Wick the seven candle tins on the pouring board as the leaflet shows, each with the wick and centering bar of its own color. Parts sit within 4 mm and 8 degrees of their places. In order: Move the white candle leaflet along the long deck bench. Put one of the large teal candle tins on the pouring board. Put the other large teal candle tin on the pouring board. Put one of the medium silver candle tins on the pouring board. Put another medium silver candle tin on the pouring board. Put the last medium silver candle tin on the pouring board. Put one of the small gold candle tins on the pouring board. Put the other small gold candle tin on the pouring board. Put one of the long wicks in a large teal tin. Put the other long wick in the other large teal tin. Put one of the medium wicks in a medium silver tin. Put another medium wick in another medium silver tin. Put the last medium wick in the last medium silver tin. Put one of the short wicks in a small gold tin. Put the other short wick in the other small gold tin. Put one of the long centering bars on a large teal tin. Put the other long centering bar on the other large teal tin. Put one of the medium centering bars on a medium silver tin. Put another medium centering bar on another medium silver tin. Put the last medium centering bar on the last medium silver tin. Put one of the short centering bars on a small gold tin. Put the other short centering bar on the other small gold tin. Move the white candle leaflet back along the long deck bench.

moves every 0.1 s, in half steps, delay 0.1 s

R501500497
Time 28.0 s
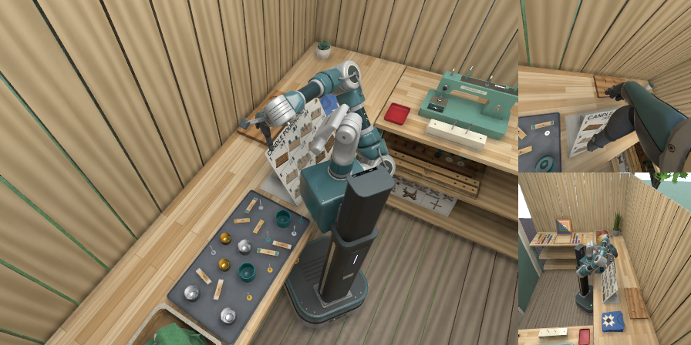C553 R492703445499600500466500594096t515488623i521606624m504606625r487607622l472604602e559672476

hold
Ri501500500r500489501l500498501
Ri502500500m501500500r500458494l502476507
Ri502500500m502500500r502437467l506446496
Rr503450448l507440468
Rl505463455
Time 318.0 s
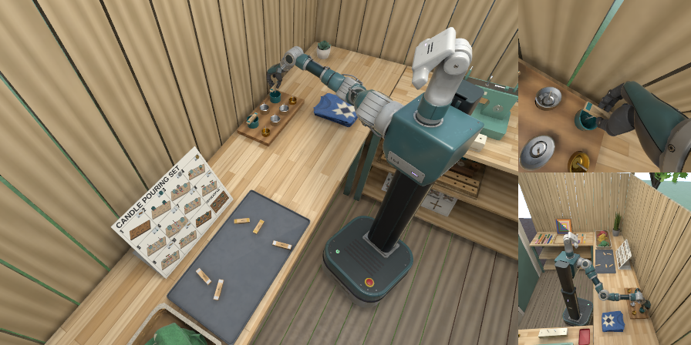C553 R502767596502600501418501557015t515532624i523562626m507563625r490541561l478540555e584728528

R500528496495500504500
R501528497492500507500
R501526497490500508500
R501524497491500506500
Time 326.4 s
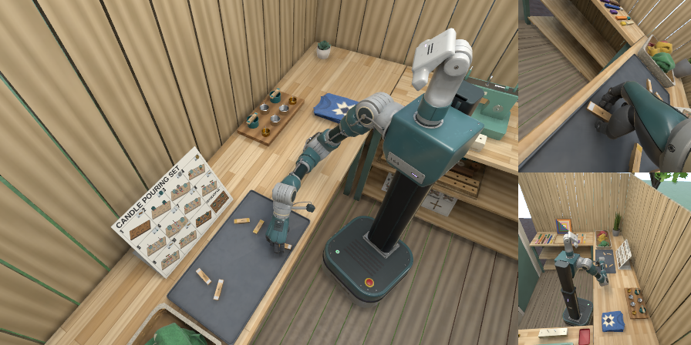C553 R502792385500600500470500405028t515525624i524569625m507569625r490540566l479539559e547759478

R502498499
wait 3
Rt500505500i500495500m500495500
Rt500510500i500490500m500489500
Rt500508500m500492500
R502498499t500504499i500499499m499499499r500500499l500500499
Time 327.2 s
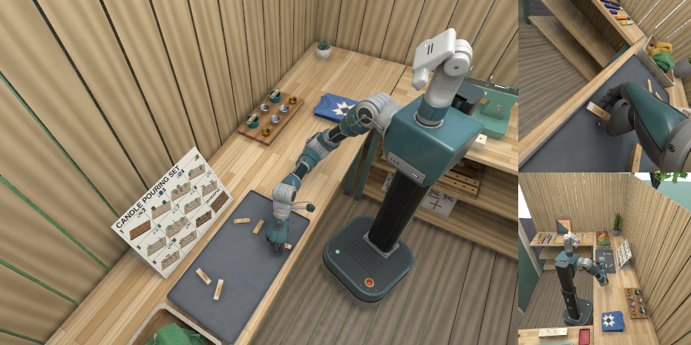C553 R502792385500600500470500405015t515531625i524562626m507561626r490540566l479539559e547759478

Ri500501499r500500497l500500498
Rt501506498i500498499m500498499l501500497
Rt500505499r500500497
Rt500504500i499496500r500501498l500501498
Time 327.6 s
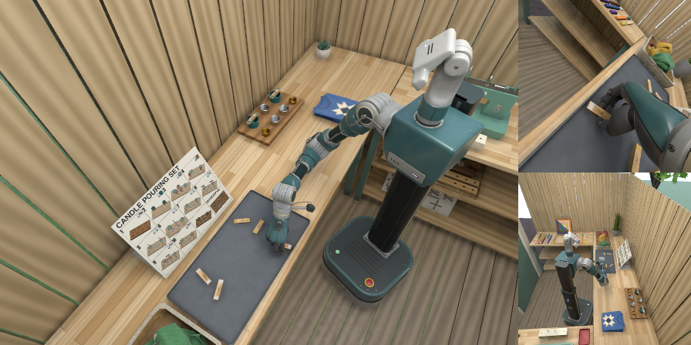C553 R502792385500600500470500405015t515532624i524563625m506562625r490540563l479539557e547759478

R503490501r500501498
R503476501
R502458499
R502448499
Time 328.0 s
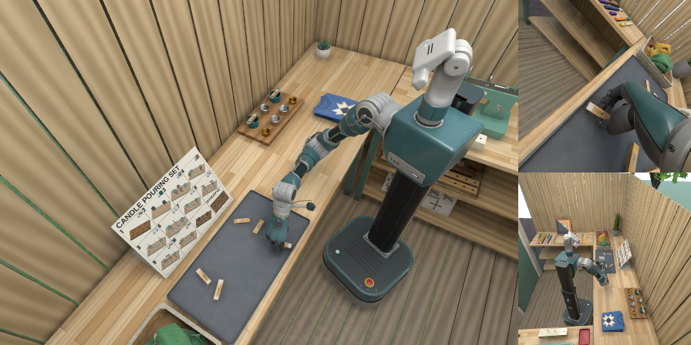C553 R502789385500600500470500405015t515532625i523562626m507561625r490541561l478540556e546759478

R502454499
R503474501
hold
hold
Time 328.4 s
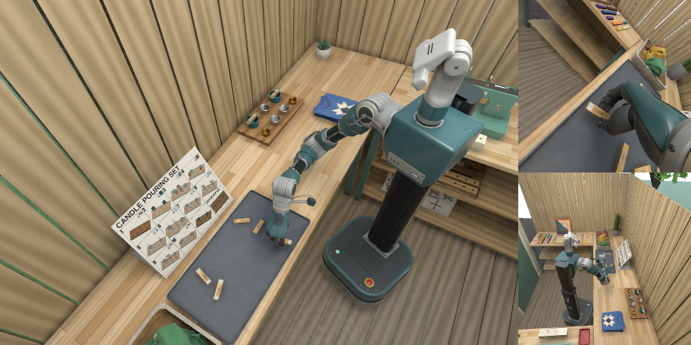C553 R502782385500600500470500405015t515532625i523562626m507561625r490541561l478540556e543757478

R502500499
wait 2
R503496523500502500500
R502494549500504500500
R502490581500510500500
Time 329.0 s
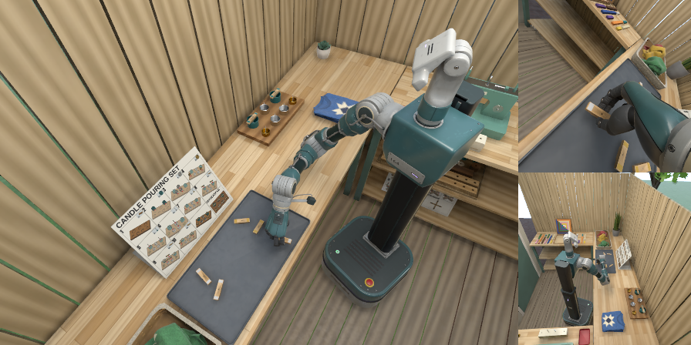C553 R502781387500600500469500405015t515532625i523562626m507561625r490541561l478540556e544757479

R501488601500518500500
R500488610500528500500e551478590
R500488610502536499500e562480581
R501488605502538499500e568482570
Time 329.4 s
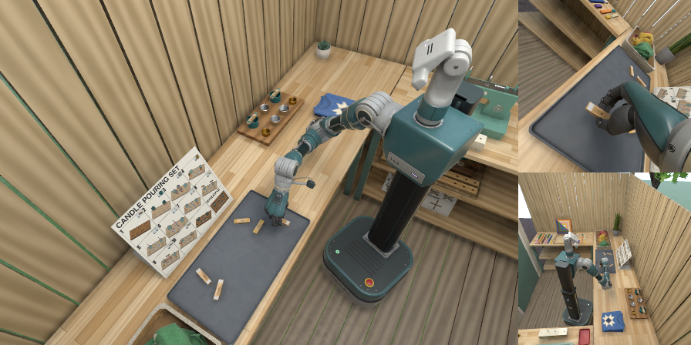C553 R502779407500600499455499411015t515532625i523562626m507561625r490541561l478540556e551753495

R500488603502540499500
R502490603502540499500
R502488603503540501500
R501488601503540501500
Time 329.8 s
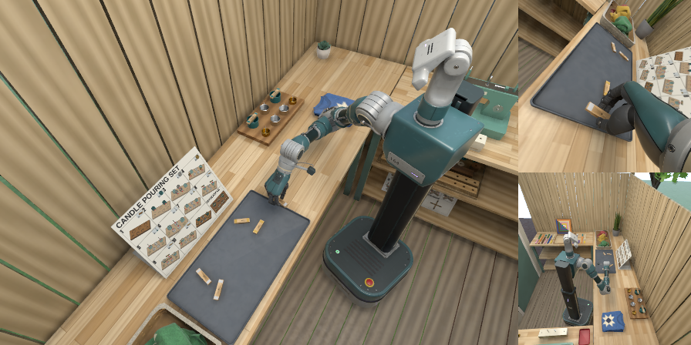C553 R502776428500600499433500426015t515532625i523562626m507561625r490541561l478540556e565749508

R499488601502540499500
R500490603502540499500
R500490603502540499500
R502490603502542499500
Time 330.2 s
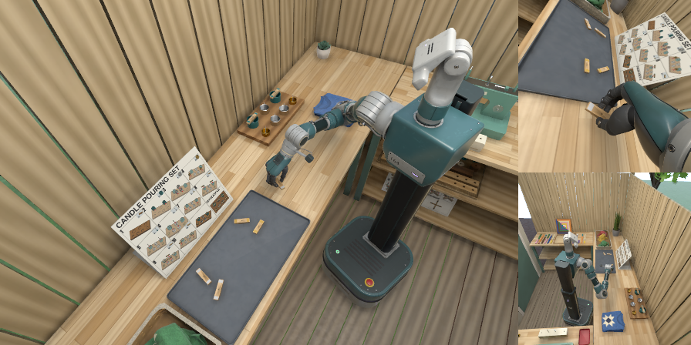C553 R502774449500600500415500447015t515532625i523562626m507561625r490541561l478540556e581747514

R501488601502542499500
R501490601502540499500t501505498i500498499m500499500l501500499
R501490601502540499500
R501490601502540499500
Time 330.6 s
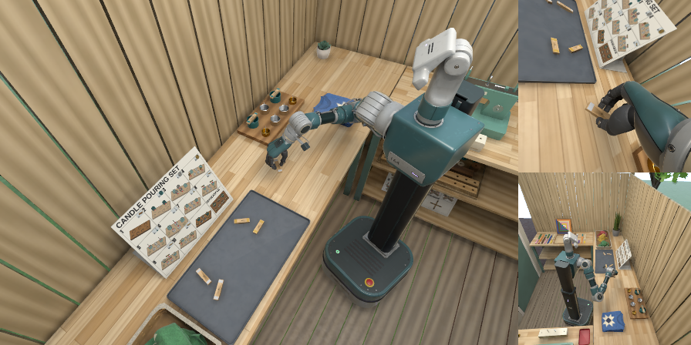C553 R502771469500600500404500472015t515532624i524562625m507562625r490541561l479540555e594745515

R501488601502540499500
R499488600502540499500
R499490600503540501500
R500490599503538501500
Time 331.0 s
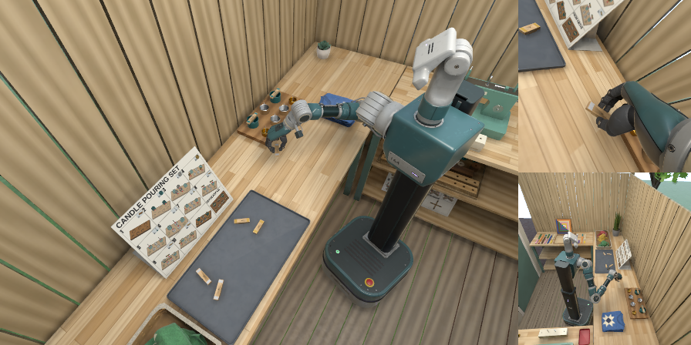C553 R502769490500600500400500500015t515532624i524562625m507562625r490541561l479540555e602745514

R503488600502540499500
R500486599502540499500
R499488600502540499500
R499488601502538499500
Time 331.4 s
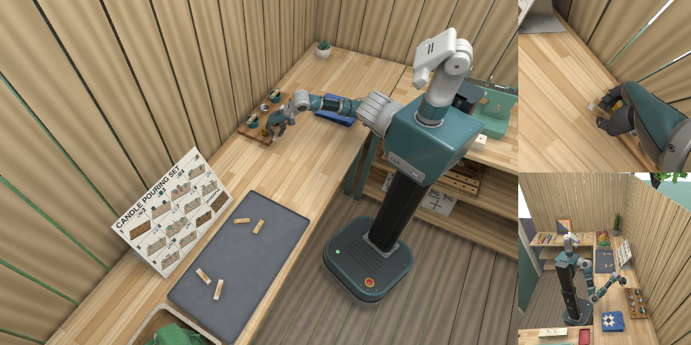C553 R502767511500600500404500528015t515532624i524562625m507562625r490541561l479540555e604745513

R499488606502534499500
R500486610502528499500
R500486610503520501500
R500490603501512502500
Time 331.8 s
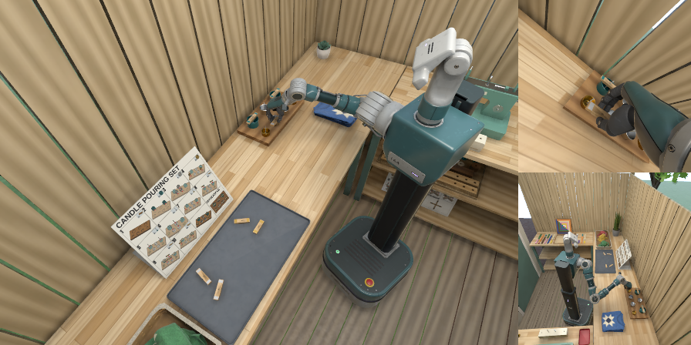C553 R502764533501600500413501549015t515532624i524562625m507562625r490541561l479540555e602744515

R500496588
R501504562
R501510536
R500508515
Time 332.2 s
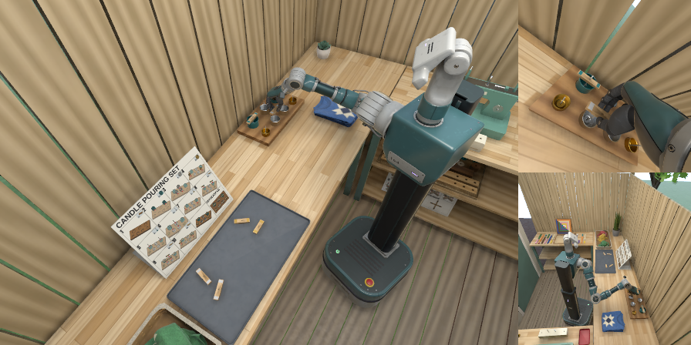C553 R502764550500600499414500551015t515532624i524562625m507562625r490541561l479540555e600741518

R499504503502500499500
hold
hold
hold
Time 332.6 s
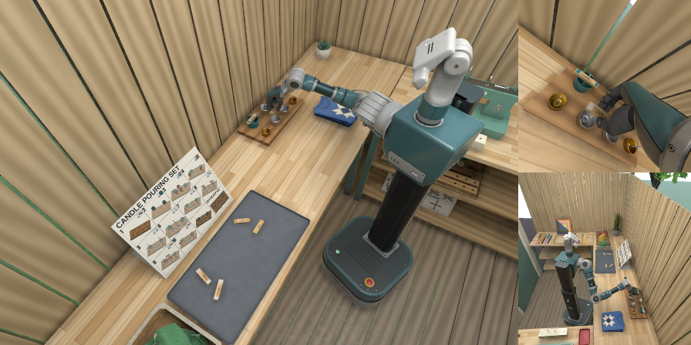C553 R501765551500600500414500551015t515532624i524562625m507562625r490541561l479540555e600740518

hold
hold
R499500496
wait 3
R500514496
R500528494502500499500
R500536496
